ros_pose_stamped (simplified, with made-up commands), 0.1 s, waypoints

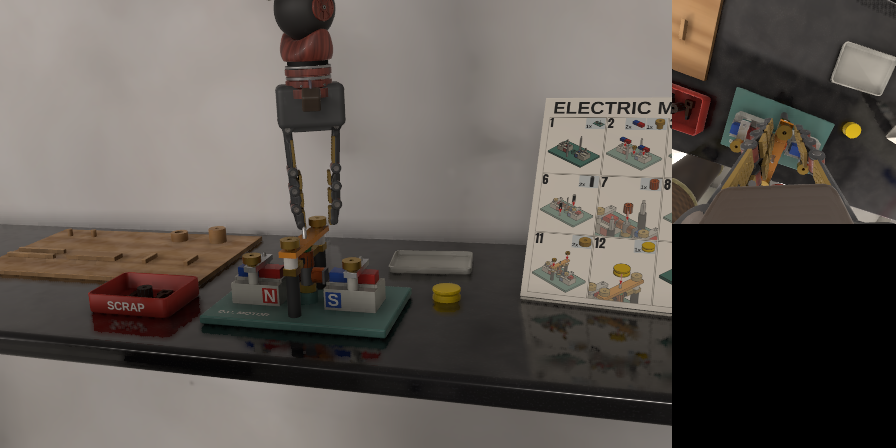R 493 -498 130, 1 0 -100, 13 -99 0, 33. Camera -516 -565 376, 97 4 -26, 3 -100 -5
pose: {position: {x: 0.4932, y: -0.4981, z: 0.1304}, orientation: {x: 0.998, y: 0.067, z: 0.003, w: 0.001}}
gripper: {position: 0.0333}

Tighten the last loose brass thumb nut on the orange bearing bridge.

pose: {position: {x: 0.4932, y: -0.4980, z: 0.1300}, orientation: {x: 0.905, y: 0.425, z: 0.003, w: -0.003}}
